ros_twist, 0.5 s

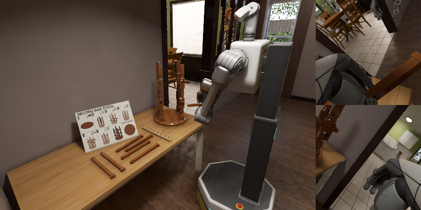R 424 -482 802, 34 -1 -94, 94 -3 34, 44, tips 14 21 134, 25 81 136, 6 81 135, -11 82 131. L 391 -186 793, 0 1 -100, -69 72 1, 14, tips 16 -35 134, 24 -66 135, 6 -66 135, -11 -65 131. Base. Camera -198 1210 1411, 56 -73 -39, -80 -60 -4

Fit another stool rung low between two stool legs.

right_twist: {linear: {x: 0.000, y: 0.001, z: 0.000}, angular: {x: 0.00, y: 0.00, z: 0.00}}
right_gripper: {position: 0.045}
right_thumb: {thumb_x: 0.000, thumb_y: 0.000, thumb_z: 0.000}
right_index: {index_x: 0.000, index_y: 0.000, index_z: 0.000}
right_middle: {middle_x: 0.000, middle_y: 0.000, middle_z: 0.000}
right_ring: {ring_x: 0.000, ring_y: 0.000, ring_z: 0.000}
left_twist: {linear: {x: 0.035, y: -0.029, z: 0.002}, angular: {x: 0.00, y: -0.01, z: -0.11}}
left_gripper: {position: 0.001}
left_thumb: {thumb_x: 0.000, thumb_y: 0.000, thumb_z: 0.000}
left_index: {index_x: 0.000, index_y: 0.000, index_z: 0.000}
left_middle: {middle_x: 0.000, middle_y: 0.000, middle_z: 0.000}
left_ring: {ring_x: 0.000, ring_y: 0.000, ring_z: 0.000}
cmd_vel: {linear: {x: 0.000, y: 0.000}, angular: {z: 0.000}}
